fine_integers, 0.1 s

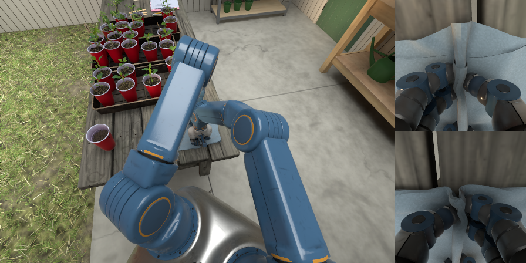R 396 250 772, 0 0 -100, -68 73 0, 0, tips 0 -12 114, 15 11 116, -15 12 116. L 482 328 773, 0 0 -100, 68 -73 0, 4, tips 0 14 115, 15 -14 117, -15 -12 117. Camera 37 36 1521, 44 28 -85, 54 -84 0
39596,24968,77203,-11474,29240,-22,41,0,-1159,11438,1528,1124,11624,-1546,1158,11637,48224,32751,77302,29234,11428,8,424,0,1361,11538,1544,-1421,11726,-1506,-1226,11746

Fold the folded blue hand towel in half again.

39631,24897,76869,-11486,29269,-52,0,0,-559,11038,1528,624,11324,-1546,558,11337,48263,32715,76878,29226,11430,-18,0,0,261,10938,1544,-621,11226,-1506,-426,11246
